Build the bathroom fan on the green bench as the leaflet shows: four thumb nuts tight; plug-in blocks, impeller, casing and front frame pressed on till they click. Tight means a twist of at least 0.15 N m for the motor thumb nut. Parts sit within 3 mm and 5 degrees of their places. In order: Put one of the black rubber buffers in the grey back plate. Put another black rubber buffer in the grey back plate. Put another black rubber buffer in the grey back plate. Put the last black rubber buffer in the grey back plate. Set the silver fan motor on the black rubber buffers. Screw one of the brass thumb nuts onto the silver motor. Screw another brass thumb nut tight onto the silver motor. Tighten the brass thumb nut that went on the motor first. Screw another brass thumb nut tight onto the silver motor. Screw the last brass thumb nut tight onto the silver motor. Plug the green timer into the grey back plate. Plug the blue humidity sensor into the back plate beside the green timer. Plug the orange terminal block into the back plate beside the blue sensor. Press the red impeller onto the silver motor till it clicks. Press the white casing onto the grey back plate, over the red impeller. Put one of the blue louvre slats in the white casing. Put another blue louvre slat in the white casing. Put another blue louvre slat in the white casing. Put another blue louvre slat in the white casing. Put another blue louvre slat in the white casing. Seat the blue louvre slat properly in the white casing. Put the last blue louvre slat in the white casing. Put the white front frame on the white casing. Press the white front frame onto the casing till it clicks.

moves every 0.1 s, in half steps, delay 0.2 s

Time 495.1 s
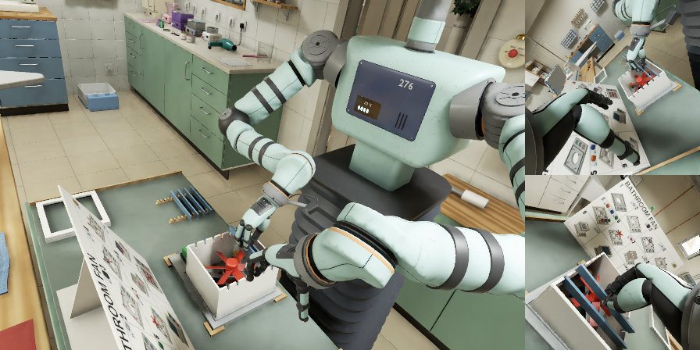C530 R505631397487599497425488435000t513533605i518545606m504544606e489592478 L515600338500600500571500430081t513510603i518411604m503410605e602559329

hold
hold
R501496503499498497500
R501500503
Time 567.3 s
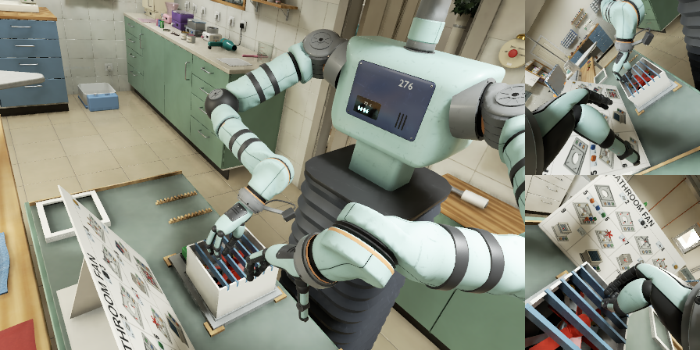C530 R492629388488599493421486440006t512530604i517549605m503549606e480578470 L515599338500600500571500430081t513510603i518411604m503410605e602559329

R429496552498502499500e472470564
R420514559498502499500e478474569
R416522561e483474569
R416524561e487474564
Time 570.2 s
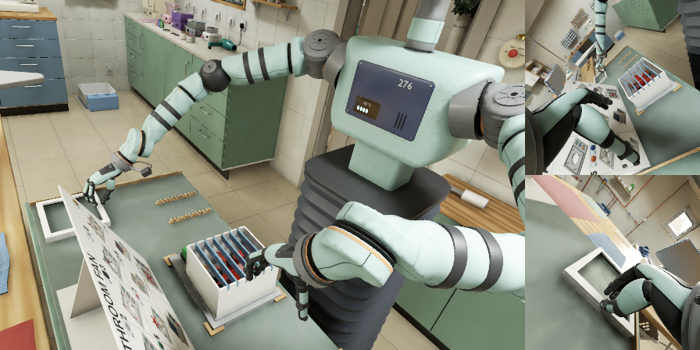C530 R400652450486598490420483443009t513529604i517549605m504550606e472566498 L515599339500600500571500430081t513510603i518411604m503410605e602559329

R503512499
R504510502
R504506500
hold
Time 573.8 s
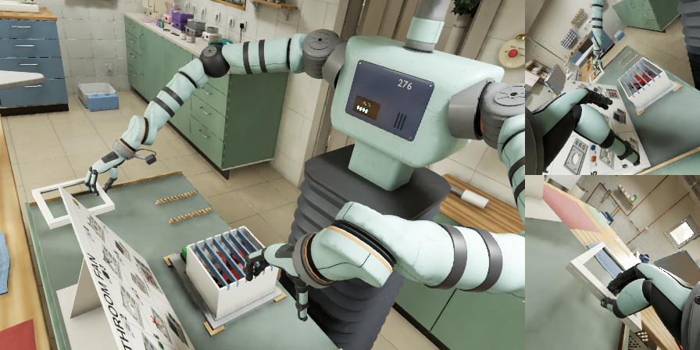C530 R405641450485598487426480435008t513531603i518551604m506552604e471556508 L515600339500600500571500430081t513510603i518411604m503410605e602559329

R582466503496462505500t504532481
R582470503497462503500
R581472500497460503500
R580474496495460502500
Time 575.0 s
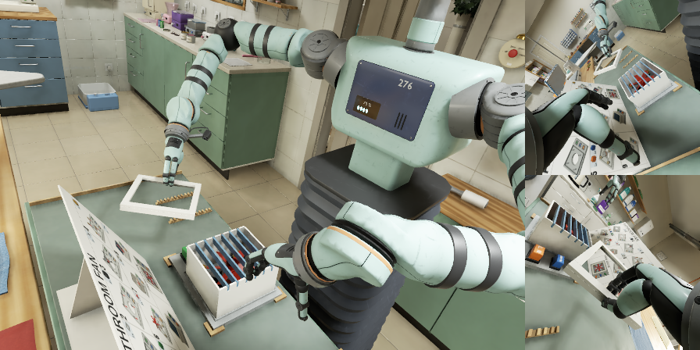C530 R452624443493596471497471404008t512531603i518550604m506552605e477542528 L515599339500600500571500430081t513510603i518411604m503410605e602559329

R571496433500462500500
R572496431500462500500t505529484i498476488m502488494
R572498431500462500500t504528485i498477488m502489494e479512429
R568498434500464500500e482514422
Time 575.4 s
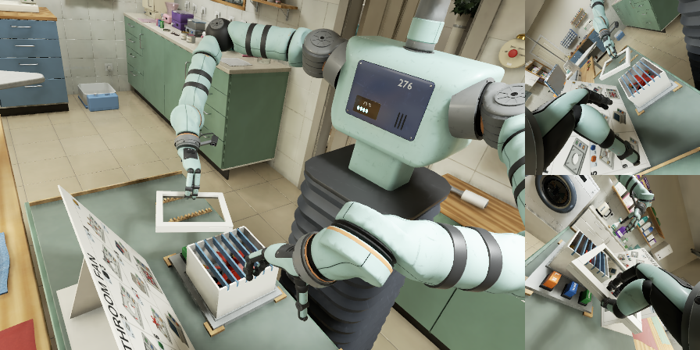C530 R470623429502596470528471408008t513530603i518551605m502551604e472541517 L515599339500600500571500430081t513510603i518411604m503410605e602559329

R561498441500468500500t504527486i499478489
R550498452498474499500
R533506469498480499500
R520514485500486500500t503528485i500477488
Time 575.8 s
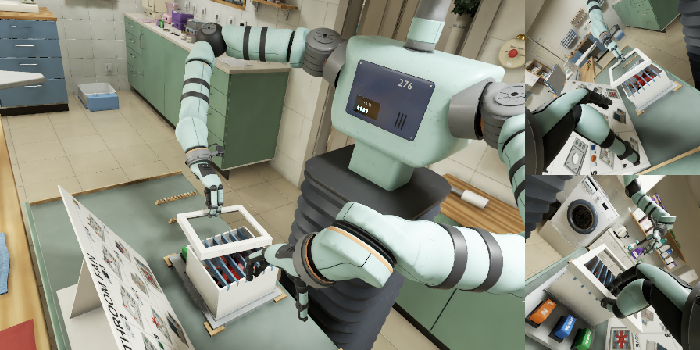C530 R483624416509596472549471418008t513530603i518551605m503551604e468543501 L515599339500600500571500430081t513510603i518411604m503410605e602559329

R509512495t503530484i501475487
R502506501500498500500
R501502503498498499500
hold
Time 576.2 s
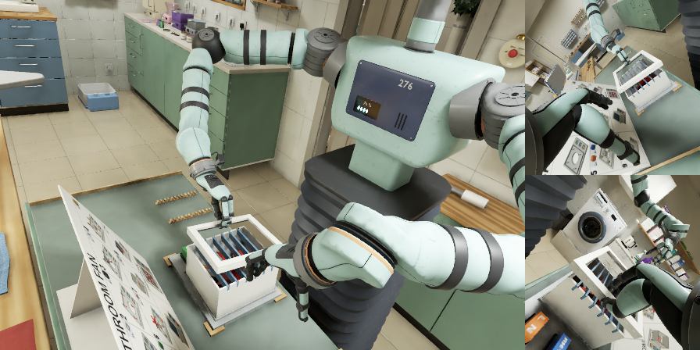C530 R489627409513596474560471425008t514530603i517551605m503550604e467546493 L515600338500600500571500430081t513510603i518411604m503410605e602559329

hold
R502496501
Rt502530484
hold
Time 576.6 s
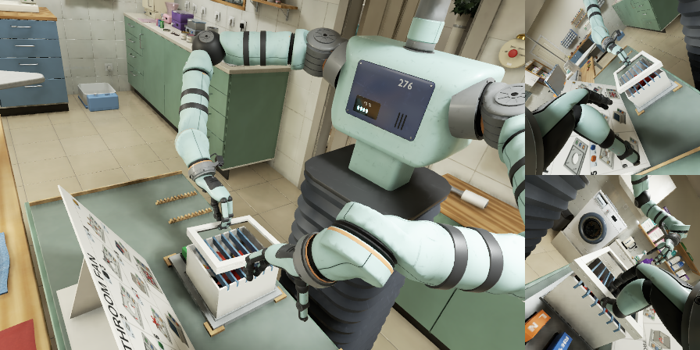C530 R489627409514595473560470426008t514530603i517551605m503550604e467547493 L515599339500600500571500430081t513510603i518411604m503410605e602559329

hold
hold
hold
R501498503t501529484i500476487
hold
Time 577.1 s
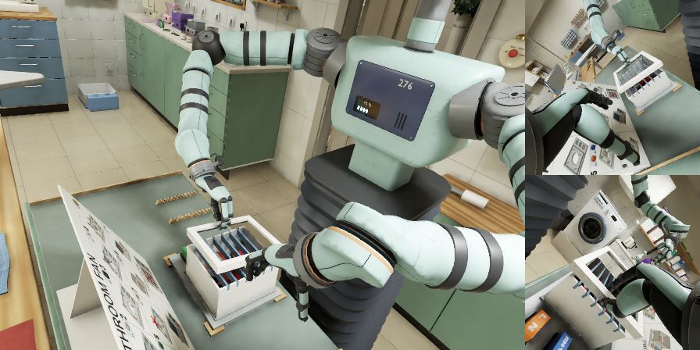C530 R489627409514595473560471426008t514530603i517551605m503550604e467547493 L515599339500600500571500430081t513510603i518411604m503410605e602559329

hold
hold
R500500500504498502500t503531483i499475487m502488494
R500504500507496503500t504532482i499475486
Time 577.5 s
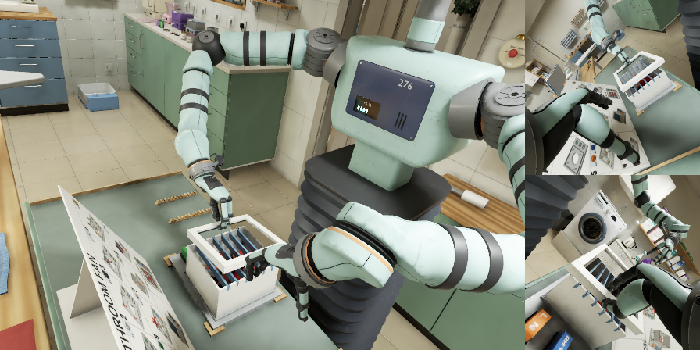C530 R489627410514595473560470426008t512530603i517550604m503551604e467547494 L515599339500600500571500430081t513510603i518411604m503410605e602559329

R500504500507496503500
R498502499507496503500
R500500500505496502500t508531483i498478488
hold
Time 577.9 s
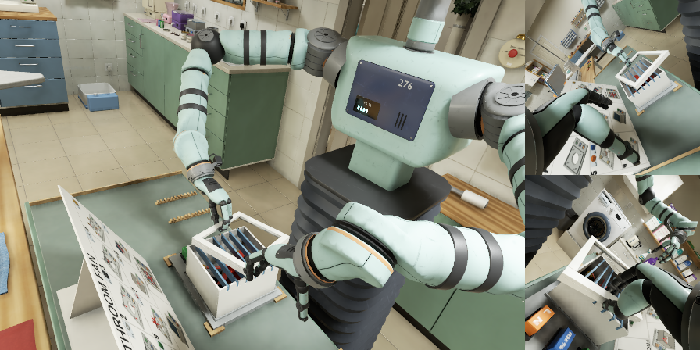C530 R488629410513597478562475426008t508530603i518548604m506552605e467545491 L515600339500600500571500430081t513510603i518411604m503410605e602559329

Rt512530484i498480489m498484492
hold
hold
R502492501500504500500
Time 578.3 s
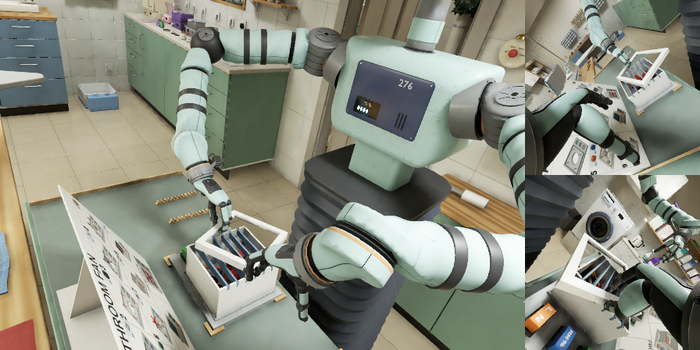C530 R488629409512597480564477426007t507530602i518547604m505553605e467544489 L515600338500600500571500430081t513510603i518411604m503410605e602559329

R502490501499510497500t509531484m502488494
R504490502499518497500t507530484i499480489
R505492502500526496500t506529485m501490495
R503494503498530495500i499480490
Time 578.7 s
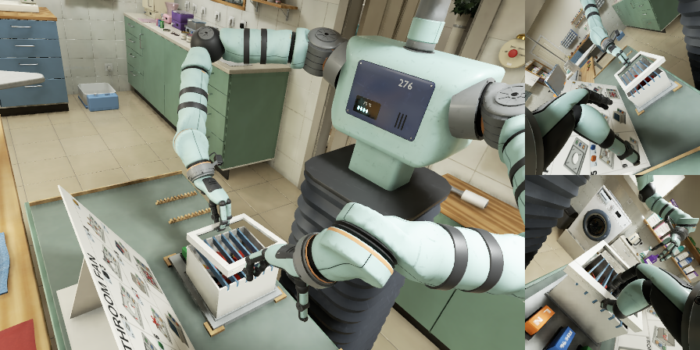C530 R488628409512597479559476423008t513529603i518549604m504550604e467544490 L515600338500600500571500430081t513510603i518411604m503410605e602559329

R503496503498532495500i500479489
R505498502500532496500t504530485
R504498502499532497500m501492496
R504500502497528497500
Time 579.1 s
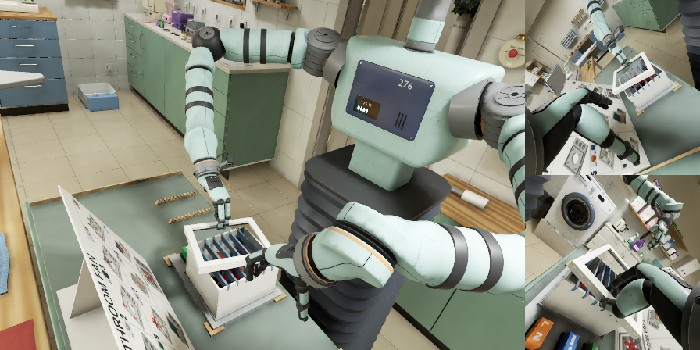C530 R488628410510597477539474412008t515529604i518549604m503549603e467544494 L515599339500600500571500430081t513510603i518411604m503410605e602559329

R504500502497522497500t503529486
R504498502499514497500
R504498502500508500500
Rt502529486i499480490
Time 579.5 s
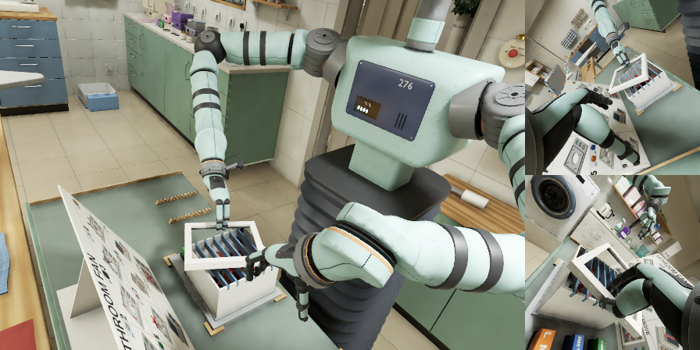C530 R489628410508596474521473406008t515529604i518549604m504549604e468547499 L515599339500600500571500430081t513510603i518411604m503410605e602559329

hold
hold
R502496501499496502500t502525489i501482492m500493497
R500494500499490502500t501522490i501484493m500494497
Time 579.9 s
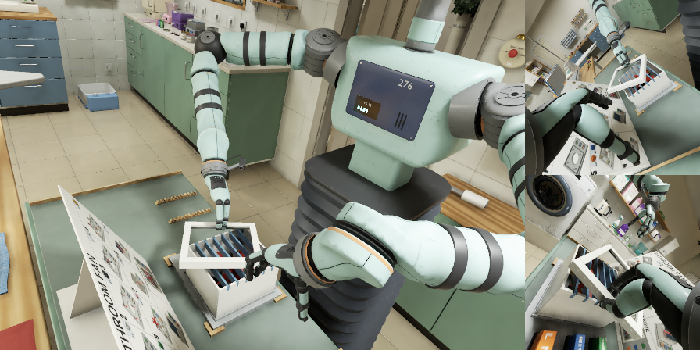C530 R489628410508596474519473406008t514529604i516549604m504549604e468548499 L515599339500600500571500430081t513510603i518411604m503410605e602559329

R500492500501482503500t501520491m500495497
R500494500502476505500t500519493i503485494m500496498
R500496500503472508500t500518493
R501496498503470508500i501486494
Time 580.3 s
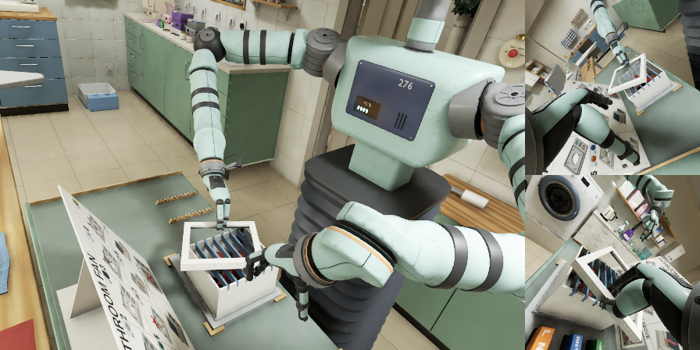C530 R489628410508597475529474408008t514529604i515550604m504549604e467546497 L515599339500600500571500430081t513510603i518411604m503410605e602559329

R501498498504470506500t501518493i501487494m500496498
R500498500504472506500t501517494
R502498501504474506500
R503498499502480505500t502517494i499488495
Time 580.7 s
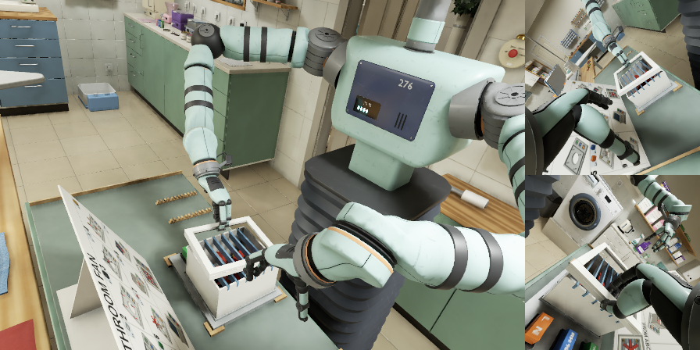C530 R488628409508598480550478416009t512528604i518549604m504551604e467542491 L515600338500600500571500430081t513510603i518411604m503410605e602559329

R503500499501486503500t503517494
Rt504517494i499489496
R501496503500498500500
R501496503
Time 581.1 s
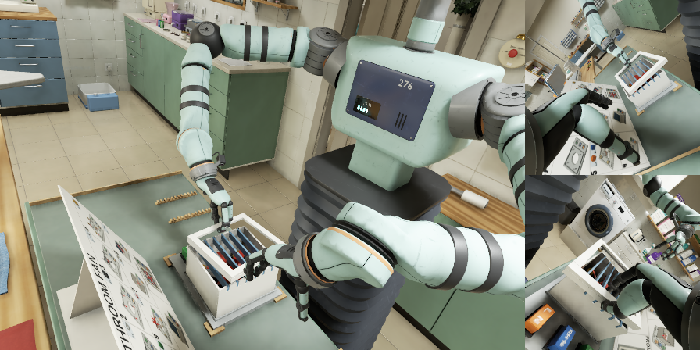C530 R489629409508598482561481423009t511528604i518549604m504551604e467540487 L515600339500600500571500430081t513510603i518411604m503410605e602559329

hold
hold
R502498501498504499500
R503500503496510500500
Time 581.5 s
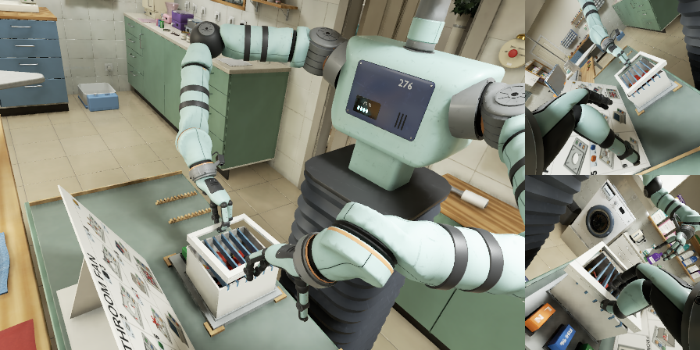C530 R488629409508598482562481424009t512528604i517550605m504551604e467540486 L515599339500600500571500430081t513510603i518411604m503410605e602559329

R502500505494512499500
R502498505495512498500
R503498503
R501498503498502499500
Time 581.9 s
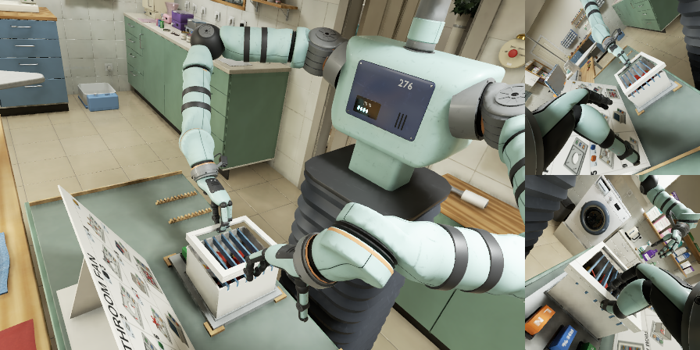C530 R488629409507598479556479420009t512528604i517550605m504551604e467542489 L515600338500600500571500430081t513510603i518411604m503410605e602559329

hold
hold
hold
R502500501498500499500
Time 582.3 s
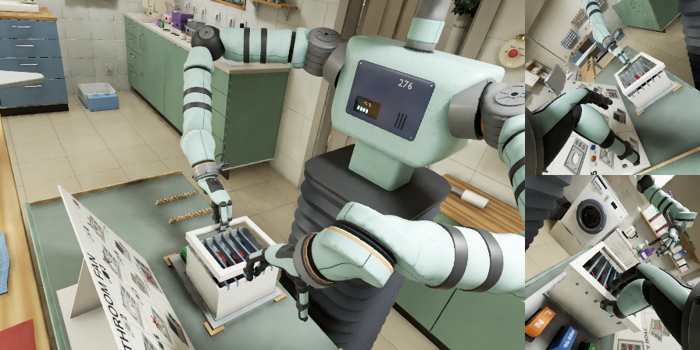C530 R488629410507597478554477419009t512528604i517550605m504551604e467543491 L515599339500600500571500430081t513510603i518411604m503410605e602559329

R502504501496500498500
R503506499
R503506499496502498500
R502504496
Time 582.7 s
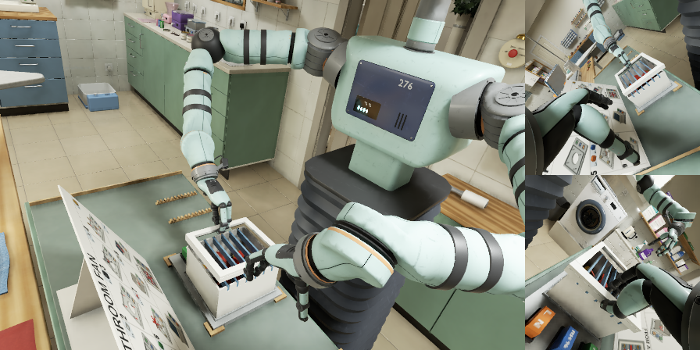C530 R488630409508597477554476419009t512528604i517550605m504551604e467545492 L515599339500600500571500430081t513510603i518411604m503410605e602559329

R501500494t504516494
R501496494
R501496494
R502498496503500499500
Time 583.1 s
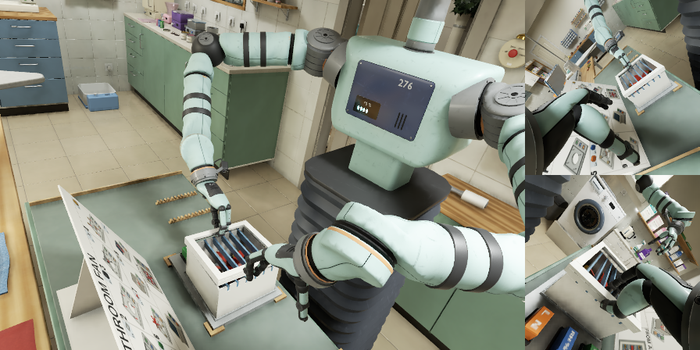C530 R488632408508597475553475419009t513528604i517550605m504551604e467547492 L515599339500600500571500430081t513510603i518411604m503410605e602559329

R503500499507500499500
R503500499509500500500
R501500498506500501500
R501500498506500501500
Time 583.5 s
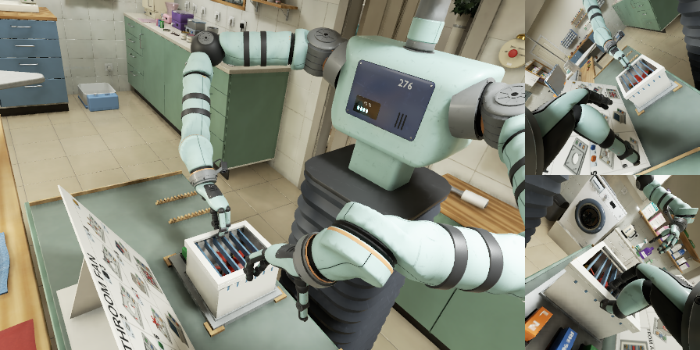C530 R488632407509597479553477418009t513528604i518550605m504551604e467546489 L515599339500600500571500430081t513510603i518411604m503410605e602559329

R502500501506500501500
R502500501504500500500
R502498501
hold
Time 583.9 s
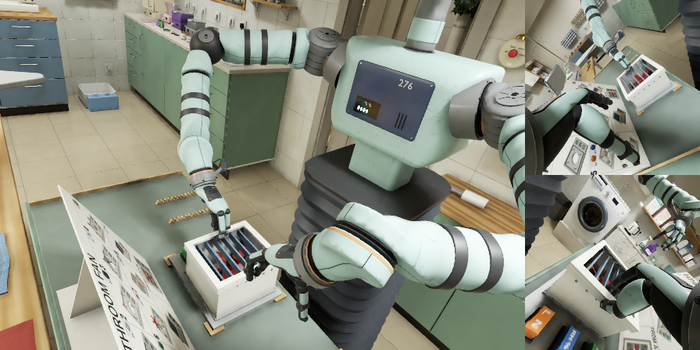C530 R488633407509598483553481418009t513528604i518550605m504551604e467544485 L515599338500600500571500430081t513510603i518411604m503410605e602559329

hold
hold
R504498502
hold
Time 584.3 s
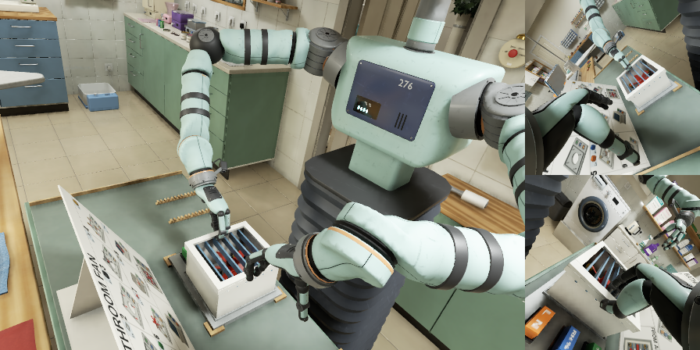C530 R488633407509598484553482417009t513528604i518550605m504551604e467544484 L515599339500600500571500430081t513510603i518411604m503410605e602559329

R503496503
hold
hold
hold
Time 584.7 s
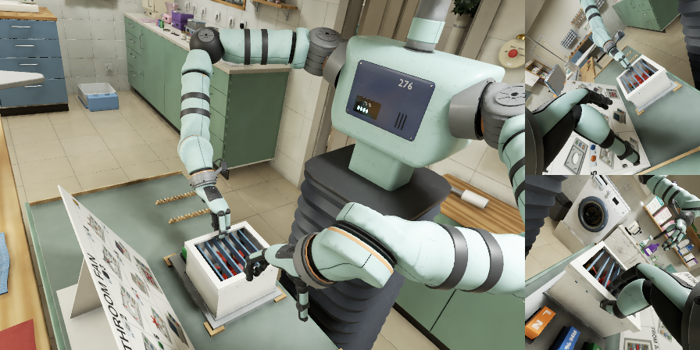C530 R488633407509598484553482417009t513528604i517550605m504551604e467544485 L515600338500600500571500430081t513510603i518411604m503410605e602559329

R504498502t502508498i500493498m500497499
Rt500499500i500499500m500499500
Ri500501500m500501500
Rt500499500i500502500m500502500
Rt500499500i500503500m500503500
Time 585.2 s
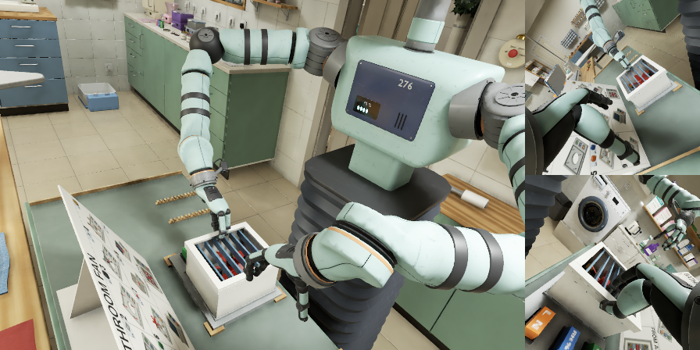C530 R488633407509598484553482417012t513527604i518550605m504551604e467544485 L515599339500600500571500430081t513510603i518411604m503410605e602559329

Rt500498500i500503500m500503500
Ri500503500m500503500
Ri500503500
R504486502m500500501
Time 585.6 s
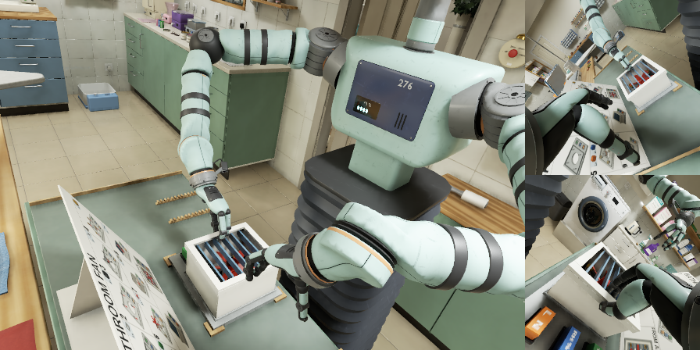C530 R488633407509598484553482417015t512525604i517552605m504554604e467544485 L515600339500600500571500430081t513510603i518411604m503410605e602559329

R504466502m500499500
R503460499502506501500t500499500m500499500
R504466495503516499500t500498500i500501500m500501500
R508478492503526499500
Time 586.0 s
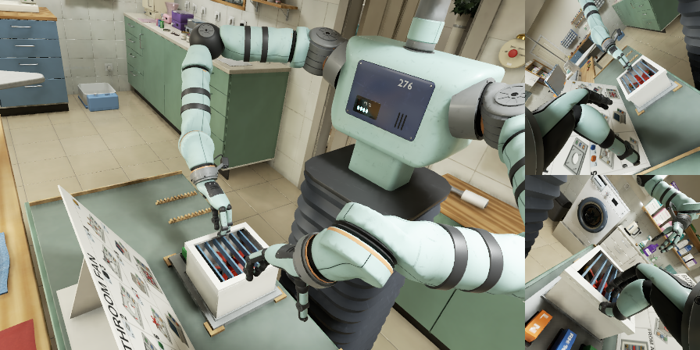C530 R489629407509598484553482417018t512524604i517555605m504555604e467541485 L515599339500600500571500430081t513510603i518411604m503410605e602559329

R508490491504534500500m500501501
R509498489504536500500m500501501
R511498490504536500500
R511498490504536500500
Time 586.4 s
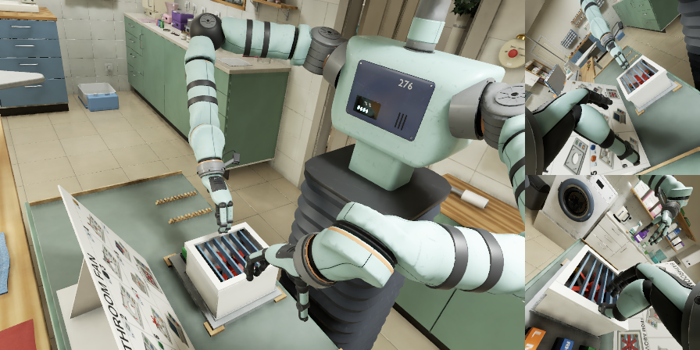C530 R490625405506599485534484407021t512523604i517556605m504556605e467535484 L515599339500600500571500430081t513510603i518411604m503410605e602559329

R509498489504536500500
R509498489503536499500
R511498490503536497500e504498471
R511498490505536498500e505500469
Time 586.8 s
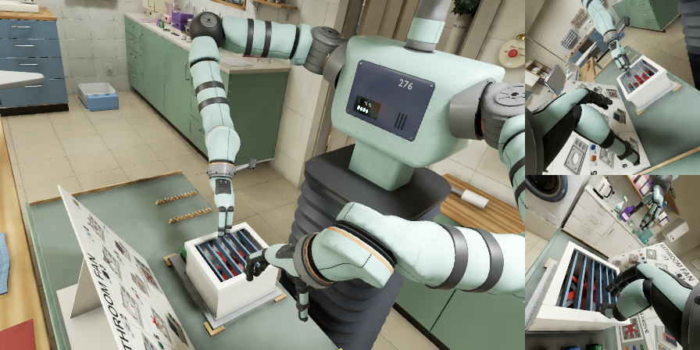C530 R492626402503599488507487401021t512523604i517556605m504557605e467534480 L515599338500600500571500430081t513510603i518411604m503410605e602559329

R509498489504536500500e506504467
R511498490504536500500e507508470
R511500490504536500500e507516470
R509494489504536502500e508508466
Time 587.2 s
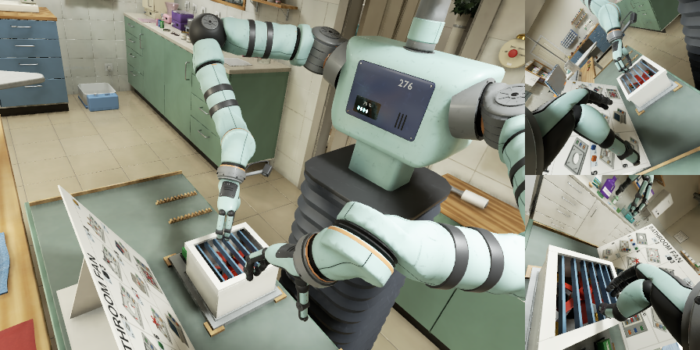C530 R493626400502600490479491403021t512523604i517556605m504557605e468534475 L515600339500600500571500430081t513510603i518411604m503410605e602558329

R510504491504534500500
R509496489504534500500
R509498489504536500500
R511500490504536500500
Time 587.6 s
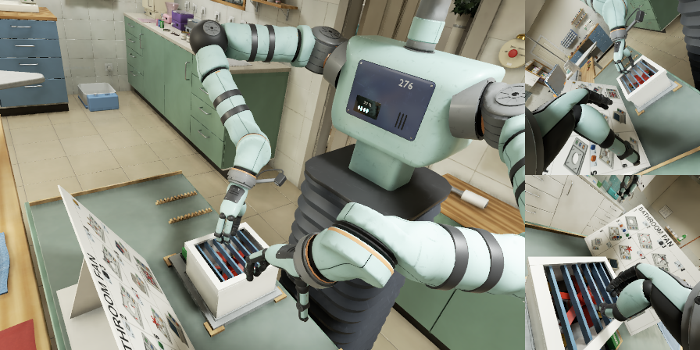C530 R495626397500600493454494412021t512523604i517556605m504557605e470537468 L515599338500600500571500430081t513510603i518411604m503410605e602559329

R511498490504536500500e516510459
R508498491504534500500e519506456
R508498491504530500500
R508498492503524499500
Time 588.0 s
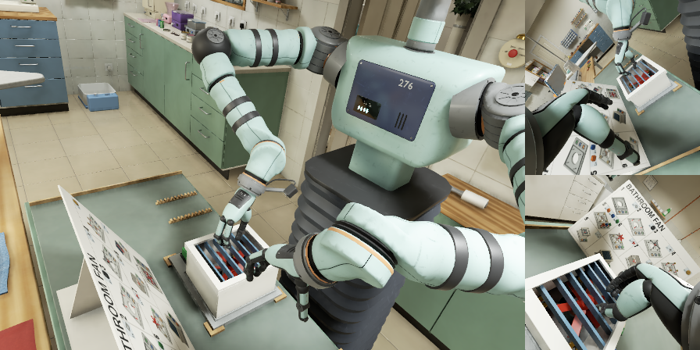C530 R497627395500600497434497425021t512523604i517556605m504557605e472540460 L515600338500600500571500430081t513510603i518411604m503410605e602559329

R506498496502518501500
R503496499502512501500
R502496501500506500500
hold
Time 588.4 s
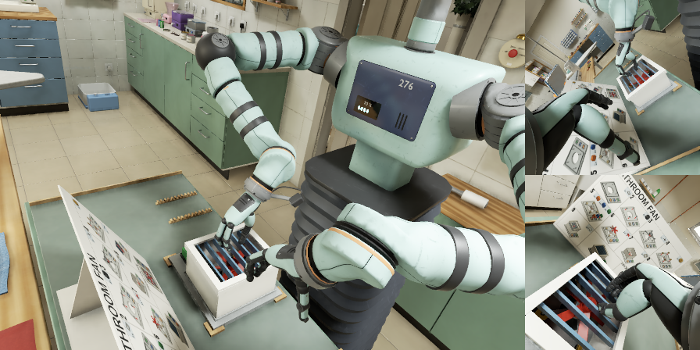C530 R498627393500600499421499439021t512523604i517556605m504557605e475541454 L515600338500600500571500430081t513510603i518411604m503410605e602559329

R501498503500502500500
hold
hold
Ri500501501
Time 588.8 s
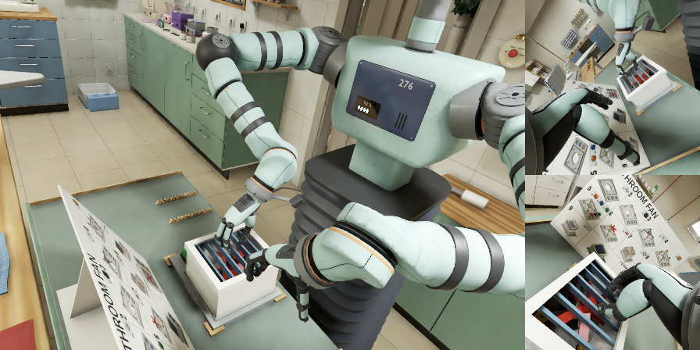C530 R498627393500600500419500442021t512523604i517556605m504557605e476541453 L515600338500600500571500430081t513510603i518411604m503410605e602559329

Rt500493502i501509501m500504500
Rt500476501i501527498m499518500
Rt499460494i500542490m499536495
Rt499458486i500539487m500545487
Rt499469485i500528486m500532488
